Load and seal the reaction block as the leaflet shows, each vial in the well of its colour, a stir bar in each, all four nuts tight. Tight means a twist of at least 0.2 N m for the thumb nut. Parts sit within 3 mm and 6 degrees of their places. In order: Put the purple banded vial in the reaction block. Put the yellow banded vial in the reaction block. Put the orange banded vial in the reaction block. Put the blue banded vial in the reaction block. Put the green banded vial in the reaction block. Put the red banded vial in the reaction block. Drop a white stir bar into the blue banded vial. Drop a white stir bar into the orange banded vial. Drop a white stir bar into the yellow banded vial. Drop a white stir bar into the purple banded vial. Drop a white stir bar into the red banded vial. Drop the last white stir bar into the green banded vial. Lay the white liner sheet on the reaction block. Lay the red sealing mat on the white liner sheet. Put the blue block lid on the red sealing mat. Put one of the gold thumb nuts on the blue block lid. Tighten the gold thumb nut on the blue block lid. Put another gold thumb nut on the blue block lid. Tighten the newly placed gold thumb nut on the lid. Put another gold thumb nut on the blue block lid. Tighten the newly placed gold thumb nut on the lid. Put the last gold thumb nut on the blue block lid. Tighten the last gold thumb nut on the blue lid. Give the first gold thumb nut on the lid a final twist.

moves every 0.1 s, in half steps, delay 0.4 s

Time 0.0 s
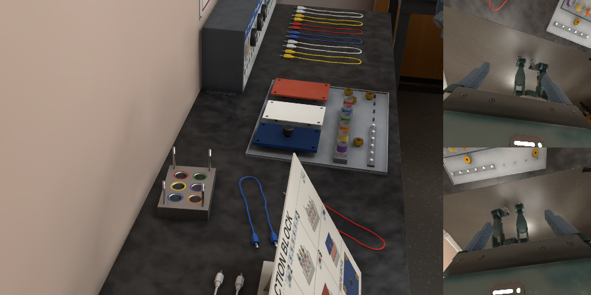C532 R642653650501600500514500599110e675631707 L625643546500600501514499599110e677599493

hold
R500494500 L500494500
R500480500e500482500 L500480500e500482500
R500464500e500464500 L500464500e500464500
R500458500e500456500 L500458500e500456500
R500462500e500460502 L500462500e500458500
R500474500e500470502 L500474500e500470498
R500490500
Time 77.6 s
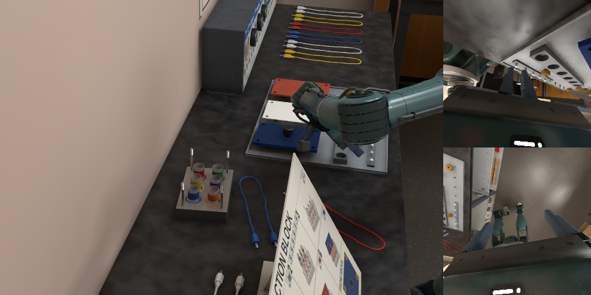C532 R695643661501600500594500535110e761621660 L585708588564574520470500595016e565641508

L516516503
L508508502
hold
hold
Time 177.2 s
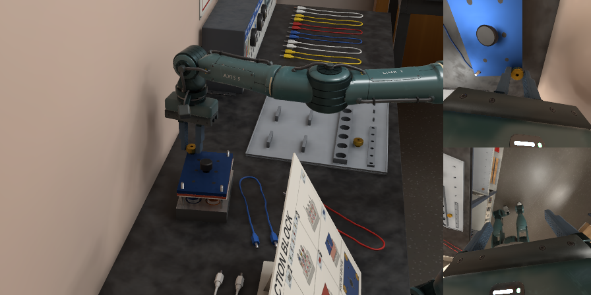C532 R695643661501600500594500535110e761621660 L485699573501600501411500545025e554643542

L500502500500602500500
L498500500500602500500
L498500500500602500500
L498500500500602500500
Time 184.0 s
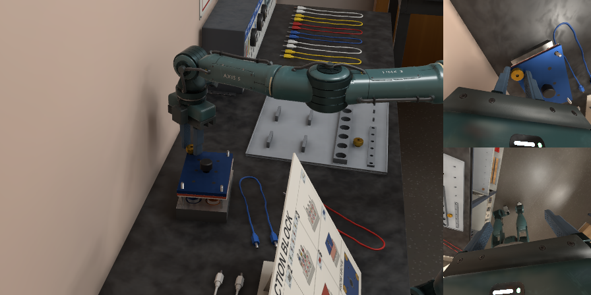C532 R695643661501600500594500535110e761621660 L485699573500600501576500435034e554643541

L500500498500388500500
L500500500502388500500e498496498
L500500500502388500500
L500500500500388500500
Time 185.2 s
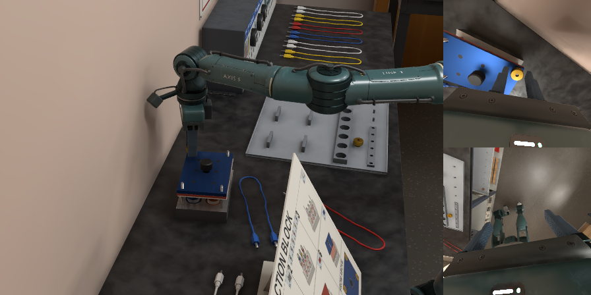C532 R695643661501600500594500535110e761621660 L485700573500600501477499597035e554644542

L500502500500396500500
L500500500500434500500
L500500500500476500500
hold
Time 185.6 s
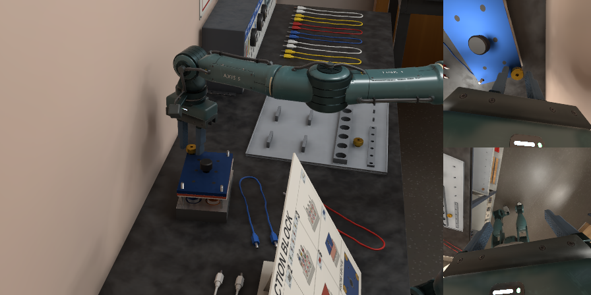C532 R695643661501600500594500535110e761621660 L485699573500600501412500548035e554643541

L500500500
L500500500500508500484
L500500500500544500500
L500500500500582500500
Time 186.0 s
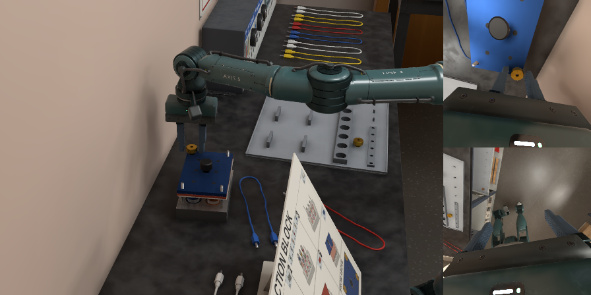C532 R695643661501600500594500535110e761621660 L485699573500600501400500509035e554643541

L500500500500598500500
L500500500500602500500
L500500500500602500494
L500500500500602500500e498496500
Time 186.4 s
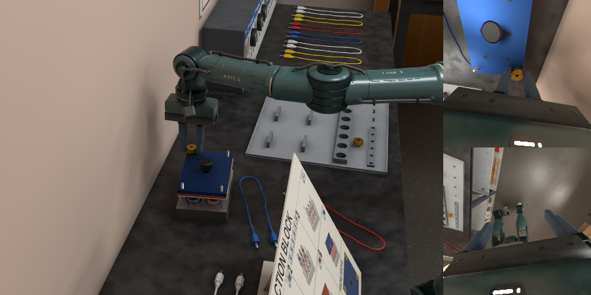C532 R695643661501600500594500535110e761621660 L485699573500600501405500531025e554643541

L500500500500602500500
L500500500500602500500
L500500500500602500500
L500500500500602500500
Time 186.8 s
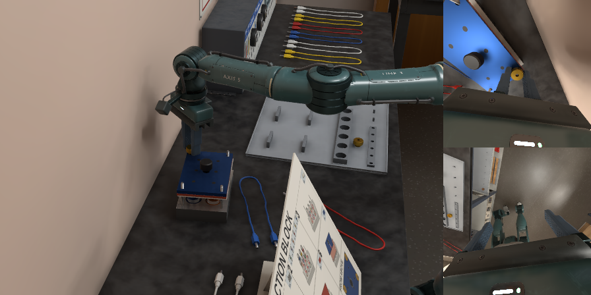C532 R695643661501600500594500535110e761621660 L485700573500600501452499588025e554644541

L500500500500602500500
L500500500500602500500
L500500500500602500500e500494498
L500500500500602500500
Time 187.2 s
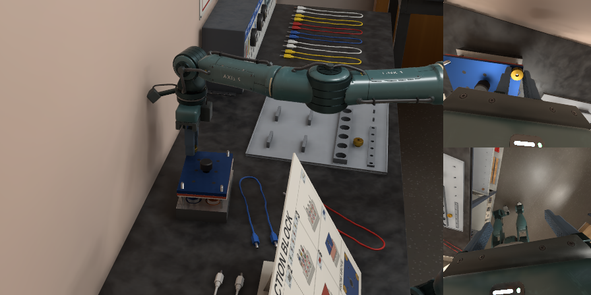C532 R695643661501600500594500535110e761621660 L485700573501600501526499596025e554643542

L500500500500604500500
L500500500500602500500
L500500500500600500500
L500500500500602500500
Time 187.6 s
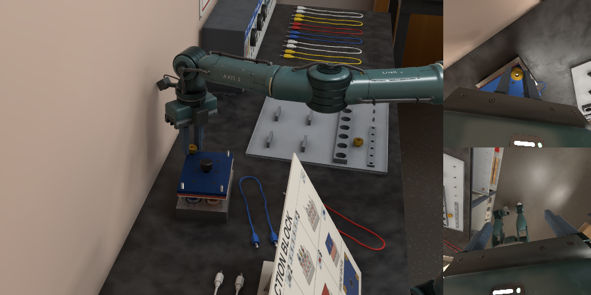C532 R695643661501600500594500535110e761621660 L485700573501600501586499551025e554643542

L500500500500602500500
L500500500500598500500
L500500500500574500500
L500500500500548500500
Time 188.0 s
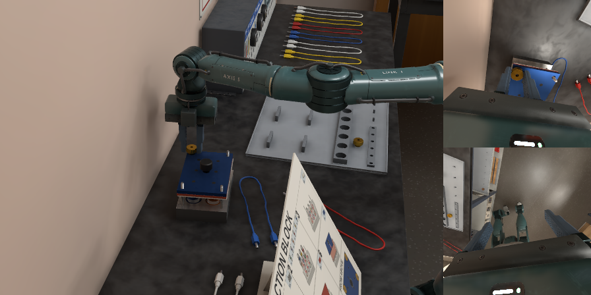C532 R695643661501600500594500535110e761621660 L485700573501600501598499478025e554643542

L500500500500536500500
L500500500500534500500
L500500500500534500500
L500500500500524500500
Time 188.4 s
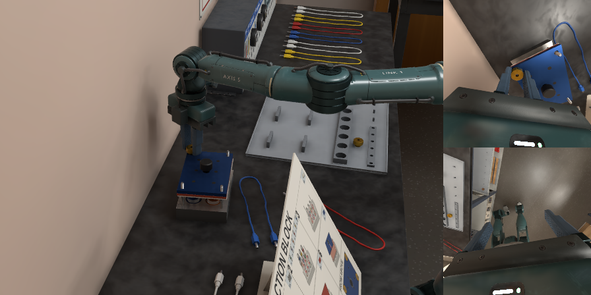C532 R695643661501600500594500535110e761621660 L485700573501600501566500425025e554644542

L500500500500476500500
L500500500500426500515e500494496
L500500500500402500510
L500500500500398500500
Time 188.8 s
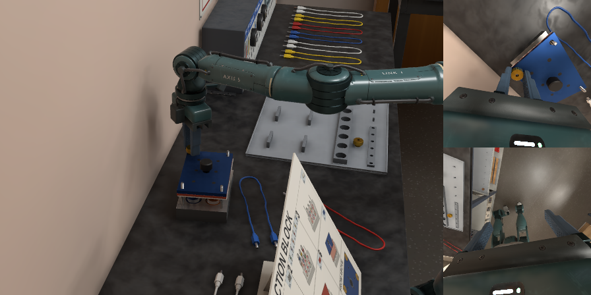C532 R695643661501600500594500535110e761621660 L485700573501600501546500411025e554644542

L500500500500398500500
L500500500500398500500
L500500500500396500500
L500500500500396500500
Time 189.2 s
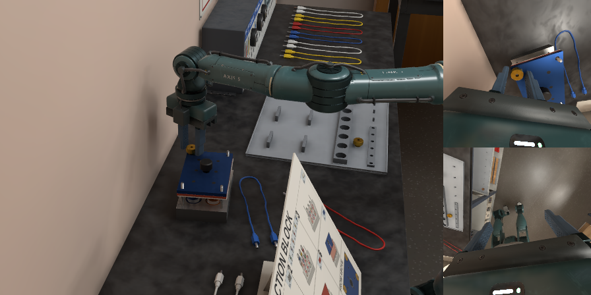C532 R695643661501600500594500535110e761621660 L485700573501600501584500446035e554643542

L500500502500398500500
L500500500500398500500e498494498
L500500500500398500500
L500498500500398500500
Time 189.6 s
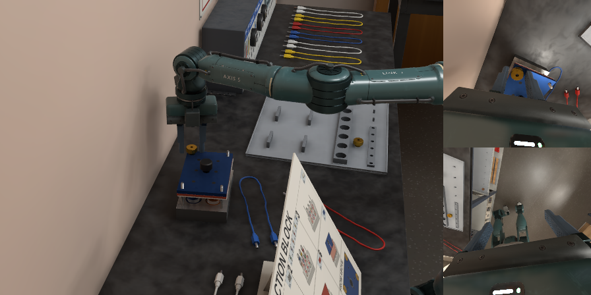C532 R695643661501600500594500535110e761621660 L485700573500600501598499520035e554644542

L500500500500398500500
L500500500500412500484
L500500500500488500500
L500500500500566500500
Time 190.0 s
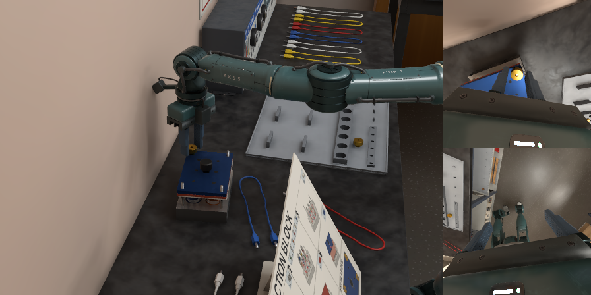C532 R695643661501600500594500535110e761621660 L485699573500600501557499582035e554643541

L500500500500602500500
L500500500500612500500
L500502500500612500500
L500502500500610500500
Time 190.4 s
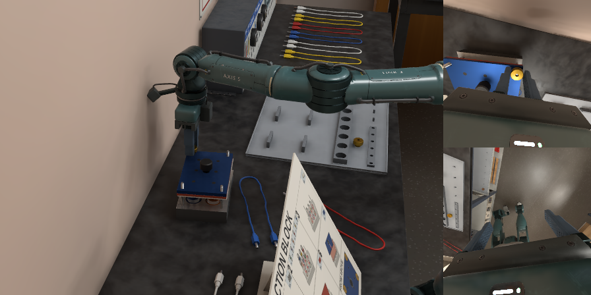C532 R695643661501600500594500535110e761621660 L485699573500600501528499596025e554643542

L500500500500610500500e500496498
L500500500500612500500
L500500500498612500500
L500500500498610500500
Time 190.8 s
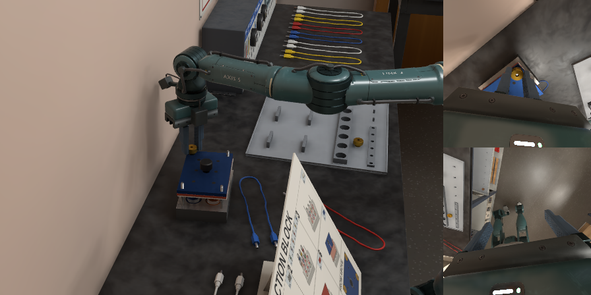C532 R695643661501600500594500535110e761621660 L485700573500600501589499545024e554644541

L500502500500612500500
L500502500500604500500
L500500500500564500500
L500500500500524500500
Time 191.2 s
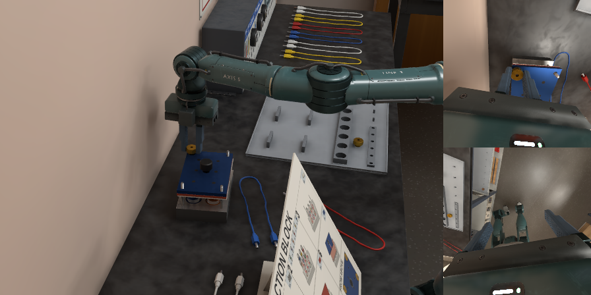C532 R695643661501600500594500535110e761621660 L485700573500600501593500464024e554643542

hold
hold
L500500500500500500515
L500500500500500500510
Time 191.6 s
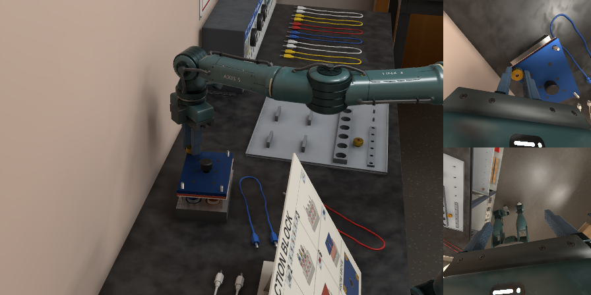C532 R695643661501600500594500535110e761621660 L485700573500600501557500418024e554644541

hold
hold
hold
hold
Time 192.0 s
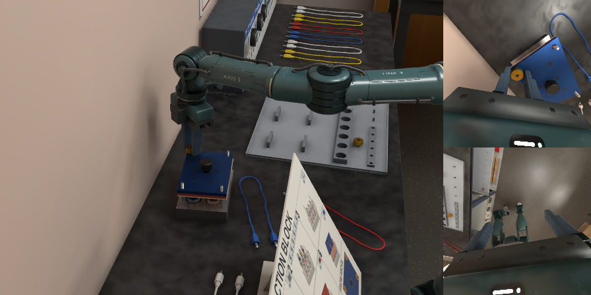C532 R695643661501600500594500535110e761621660 L485700573500600501557500418032e554644541

L500490500
L502480502500498500500
L512472510500492500500
L529472523500484500500
L554482540500468500500
L576496559500454500500
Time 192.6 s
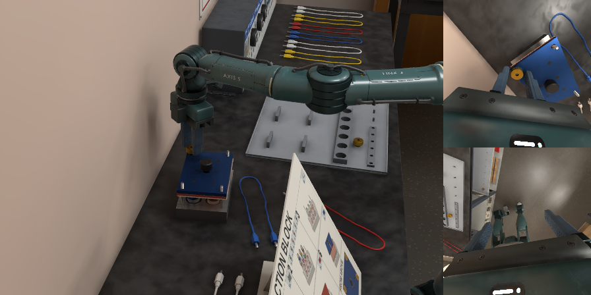C532 R695643661501600500594500535110e761621660 L485698573500600501557500418034e554644541

L591504571500446500500
L597504578502440498500
L599506580502436498500
Re500502500 L597508578500436498500e498496510
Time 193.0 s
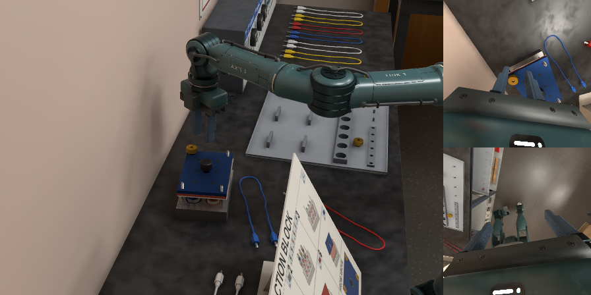C532 R695643661501600500594500535110e761621660 L494694579500600501571500429034e554642536

L595510578500436498500
L595510580502436498500
L595512578502436498500
L597510582502434498500
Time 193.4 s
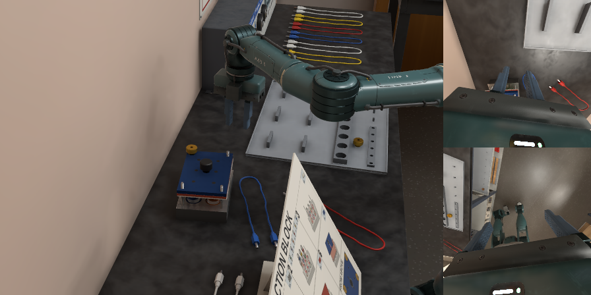C532 R695643661501600500594500535110e761621660 L514695596500600500594500467034e555642532

L595512584500436498500
L597514586500438498500e497506574
L598514588500440500500e501502580
L593514586500444500500
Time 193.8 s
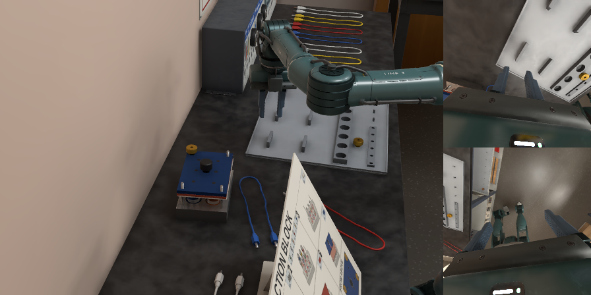C532 R695643661501600500594500535110e761622660 L535697612500600501599500514034e554642538

L594516590500448498500
L592518591500452498500
L590518593502458500500
L588518595502464500500
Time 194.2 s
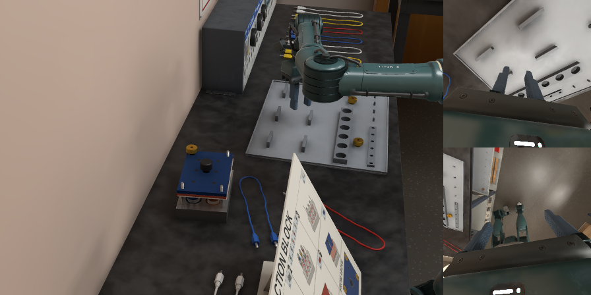C532 R695643661501600500594499535110e761622660 L556699631500600500583500556034e554644553

L584520595502470500500
L576522589500478500500e554506592
L565520574500486500500
L554516558
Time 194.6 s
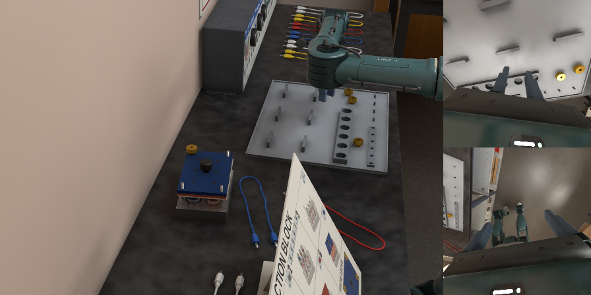C532 R695643661501600500594499535110e761622660 L576703651500600500559500580034e558647575

L537512537502498500500
L523506521
L510502510
hold
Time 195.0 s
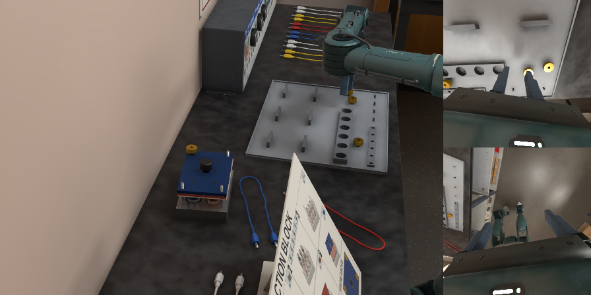C532 R695643661501600500594500535110e761622660 L591708669500600499547501588034e570649595

hold
hold
hold
L502508500
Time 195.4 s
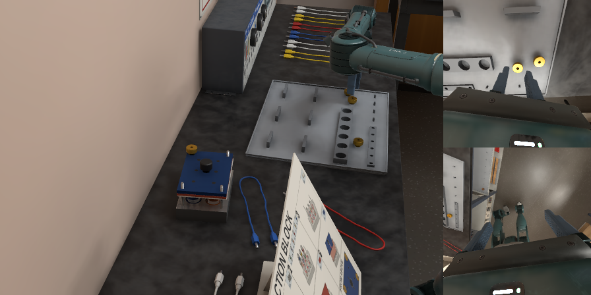C532 R695643661501600500594500535110e761622660 L596709673500600500547500588034e574650601

L502516502
L502528502
L502534502
L502530500
L500520500
L500512500
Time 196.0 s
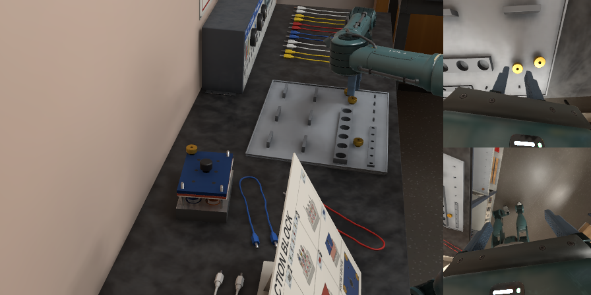C532 R695643661501600500594500535110e761622660 L596710673500600500547500588034e575651601

hold
hold
L500498500500500500484
hold
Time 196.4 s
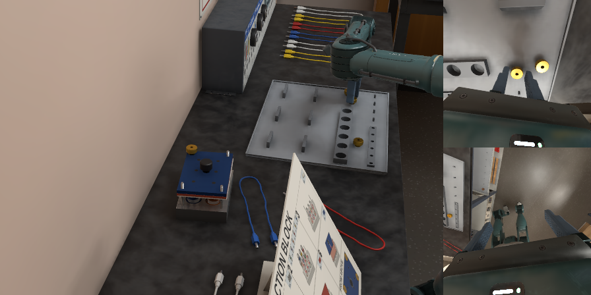C532 R695643661501600500594500535110e761622660 L596716673500600500547500588034e575654601

hold
L500500500
hold
hold
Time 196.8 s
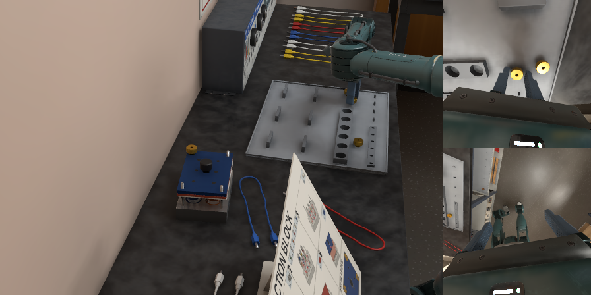C532 R695643661501600500594500535110e761622660 L596717673500600500547500588028e576654601

L500490500
L500476500500498500500
L496458496500496500500
L489448486500492500500
L473440465500486500500e467464469
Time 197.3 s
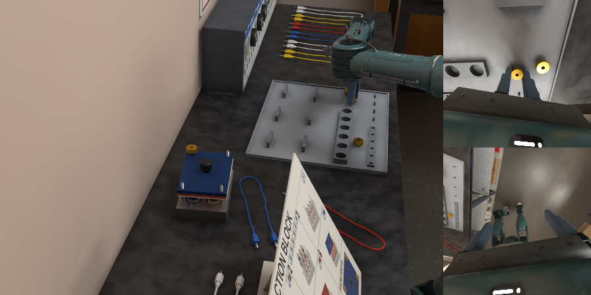C532 R695643661501600500594500535110e761622660 L596717673500600500547500588024e576654601

L454436442500478500500e452466446
L437442420500474500500e443474422
L426450405498470500500e442482404
L420458395498468498500e446484390
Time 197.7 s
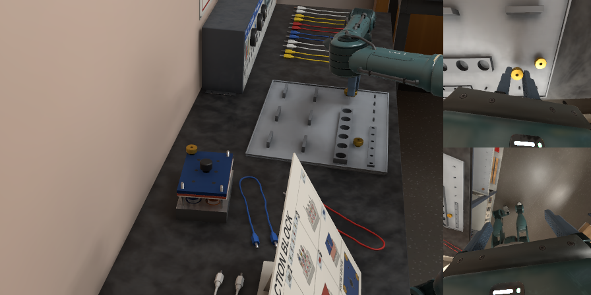C532 R695643661501600500594500535110e761622660 L595709672500600500544500590024e574651599

L420466395498466498500e456486386
L420470393498464500500e466484385
L420474393498464500500
L418478391498462500500
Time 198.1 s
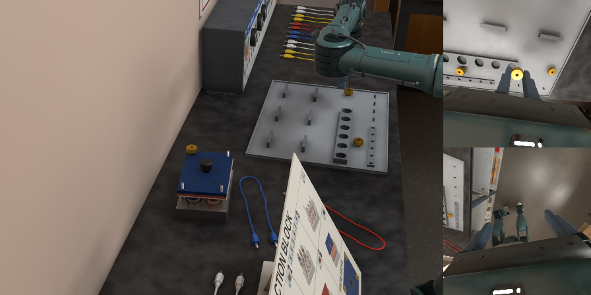C532 R695643661501600500594500535110e761622660 L583696656500600501526499596024e562645583

L420478391500460500500
L424482391500460500500
L424482389498460500500
L424486389498458500500
